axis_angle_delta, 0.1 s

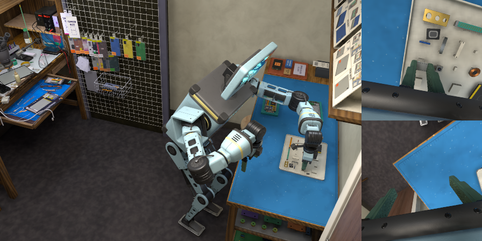R 389 -212 1057, 0 0 -100, 0 100 0, 110. L 575 94 892, 0 0 -100, -30 95 0, 21. Base. Camera 850 -1358 2329, -47 60 -65, 79 61 0

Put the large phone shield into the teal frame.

right position: 0.0 0.0 0.0
left position: -0.6 2.2 1.8; rotation: 0.08 0.63 0.77 0.1; gripper: 1.9
base: 0.0 0.0 0.0
